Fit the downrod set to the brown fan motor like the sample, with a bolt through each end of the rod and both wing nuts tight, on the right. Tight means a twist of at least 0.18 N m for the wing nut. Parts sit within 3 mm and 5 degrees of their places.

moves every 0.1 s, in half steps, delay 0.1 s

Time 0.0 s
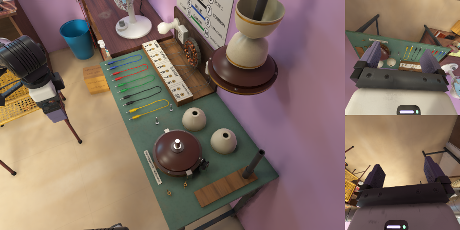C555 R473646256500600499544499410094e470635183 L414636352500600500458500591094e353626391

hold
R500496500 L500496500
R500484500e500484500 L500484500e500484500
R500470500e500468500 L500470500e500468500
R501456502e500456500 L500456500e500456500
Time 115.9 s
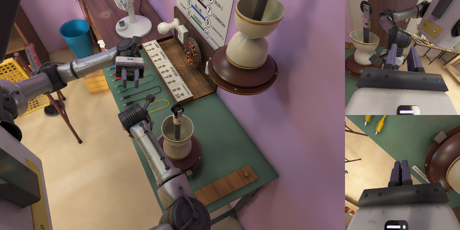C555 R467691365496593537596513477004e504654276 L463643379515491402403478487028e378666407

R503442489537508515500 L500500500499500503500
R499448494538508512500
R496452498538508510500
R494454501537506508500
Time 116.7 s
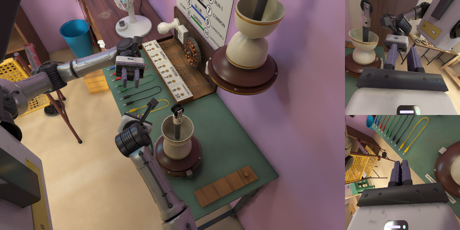C555 R466670363491559580590539481004e507665257 L463643379515491402404476487028e378666407

R492458507538506505500
R493456504538506505500
R498450501539506507500
R501446497540506509500
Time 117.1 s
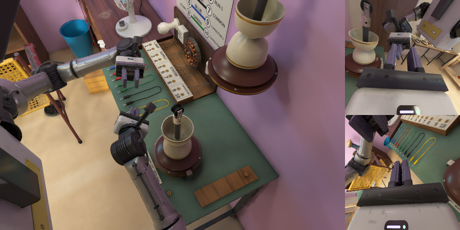C555 R464661365493534594588547489004e502673253 L463643379515491402404476487028e378666407

R509440495538506510500
R512436493537504511500
R512440493532502511500
R511448498528502509500
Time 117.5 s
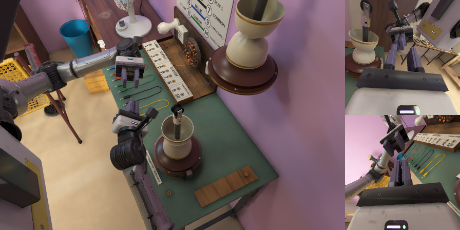C555 R466648363495507600584555500004e495681250 L463643379515491402404476487028e378666407

R506464510520502507500
R502480522512502504500
R500490523
R499498517
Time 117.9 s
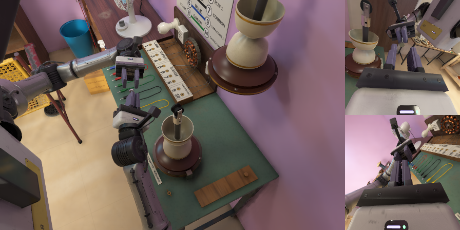C555 R467641366496494600581558506004e490684251 L463643379515491402404476487028e378666407

hold
hold
hold
hold
hold
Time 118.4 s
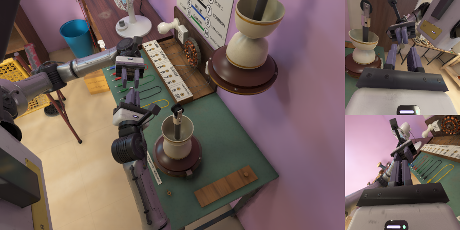C555 R467641367496494600581558506004e489684253 L463643379515491402404476487028e378666407

L502498487
L503498475
L504498472
L506498478
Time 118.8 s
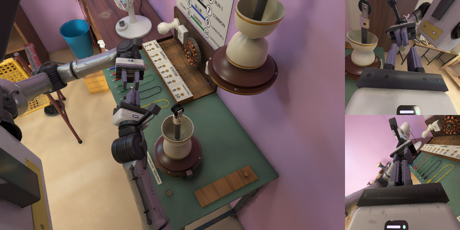C555 R467641367496495600581558506004e489684253 L463643375515491402404476487028e378666407

L503498486
L502498492
L501500495
hold
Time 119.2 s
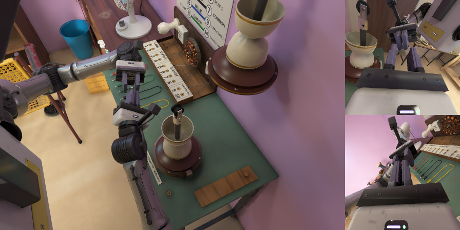C555 R467641367496495600581558506004e489684253 L464643373515491402404476487028e379667406

L500500500
hold
hold
L500500500500500500472
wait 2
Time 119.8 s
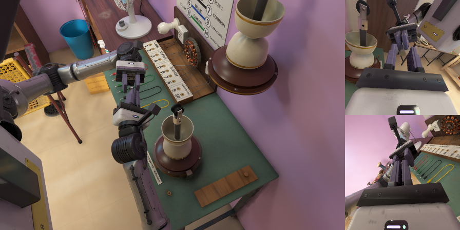C555 R467641367496495600581558506004e489684253 L464643373515491402404476487028e379667406

hold
hold
hold
hold
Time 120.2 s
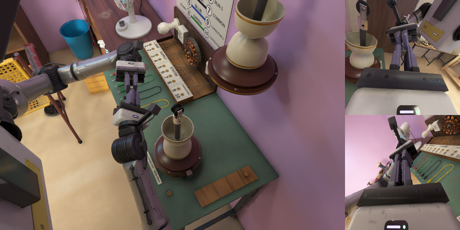C555 R467641367496495600581558506004e489684253 L464643373515491402404476487012e379667406

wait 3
R501500502502500499522
hold
hold
R500500500
hold
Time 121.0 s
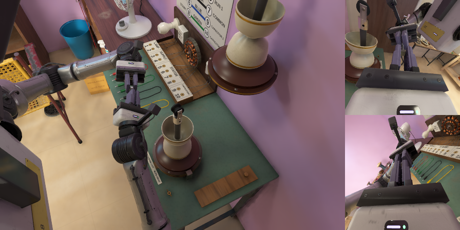C555 R467641368496494600581558507008e489684253 L464643373515491402404476487012e379667406

hold
hold
hold
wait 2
R504498479500500500496e515496482
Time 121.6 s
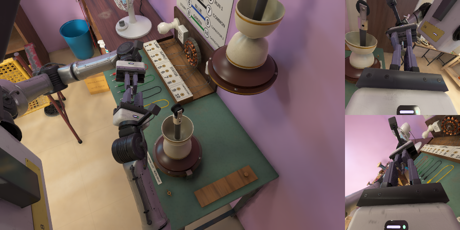C555 R467641368496494600581558507026e489684253 L464643372515491402404476487012e379667406

R506498459498498501500e522496463 L499500503
R509504453493498497500e529490459 L502502515499498498500
R507514461487496494506 L510506524502496496500
R505526469479494492515 L537510508507488489500
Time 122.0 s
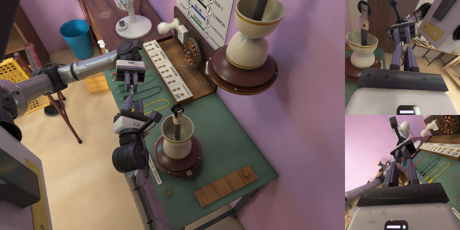C555 R468642360495497600582557506022e493683247 L464643374516490402404477487012e379667406

R508536470472492489500 L569510480510480482500
R510542466467490484500 L589512466513474483500
R511546468466490483500 L593512468515472486500
R509544472467490484491 L582514477516472488500
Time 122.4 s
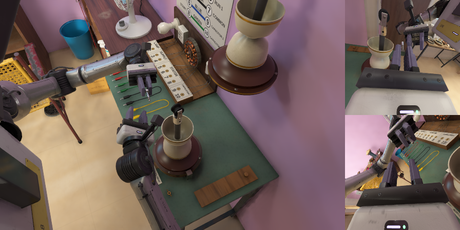C555 R470649353490518598587549500035e504675241 L479646371529496404405489471012e386670404

R507544473466488486500 L566516482515476486500
R509544469466488486500 L547512477510484489500
R513546467467486484500e547432486 L532508472505492492500
R513544467467486484500e543432486 L518504475
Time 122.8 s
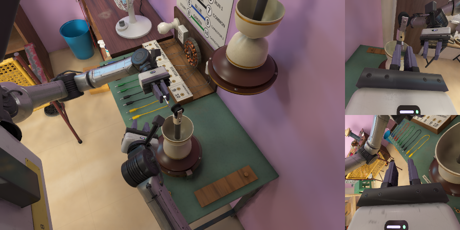C555 R471659347486542590592539497022e515663236 L491648366542501409409499458012e394673402

R516544467467484484500 L508502486
R516544467468484486500 L502498496
R516544465468484486500
R515542463468482486500
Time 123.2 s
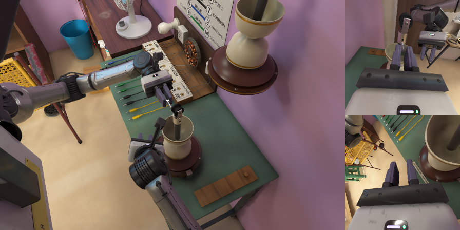C555 R475668340482562576596528500022e522650234 L493648363543501410410501457012e396674400

R516542465468482486500
R519544465468482486500
R519544465468482486500
R518544464468482486500
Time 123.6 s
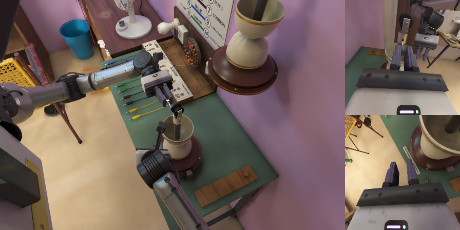C555 R479677332481579558598519507022e526640233 L493648363543501410410501457012e396674400

R520544463467482484500
R521546462469482483500
R524546462469484483500
R524548462469484483500e504478519
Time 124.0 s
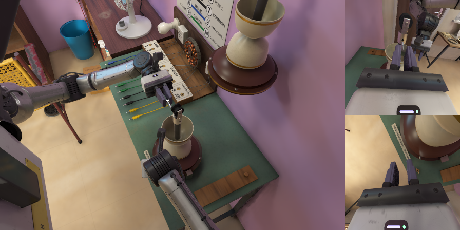C555 R483687324485592536598510517022e528634235 L493648363543501410410501457012e396674400

R527550463471484482500
R530550464471484482500 L500500500
R528550465471484482500
R525546469474486483500
